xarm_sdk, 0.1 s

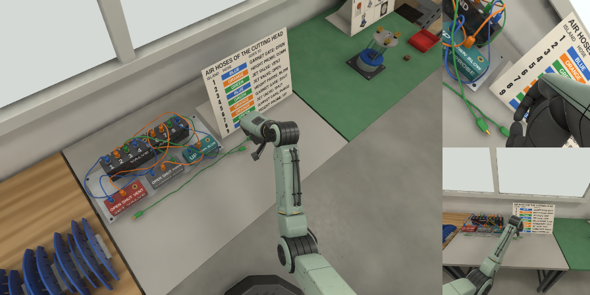R 729 -236 81, 5 -21 -98, 100 9 3, 0, tips 22 44 128, 25 67 131, 7 52 89, -13 48 79. Base. Camera 384 187 948, 36 -30 -88, -52 -85 7
arm.set_servo_cartesian([729.2, -235.8, 80.8, 178.3, 12.6, 94.9])
arm.set_gripper_position(0)
arm.move_thumb(22.3, 44.2, 128.5)
arm.move_index(24.6, 66.8, 130.6)
arm.move_middle(7.4, 52.4, 89.3)
arm.move_ring(-13.3, 48.5, 79.4)
base.move(0.0, 0.0, 0.0)

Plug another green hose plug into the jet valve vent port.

arm.set_servo_cartesian([729.6, -237.9, 50.3, 177.2, 3.6, 97.7])
arm.move_thumb(22.3, 45.4, 129.1)
arm.move_index(24.4, 67.1, 130.7)
arm.move_middle(7.1, 52.5, 89.7)
arm.move_ring(-13.3, 48.5, 79.5)
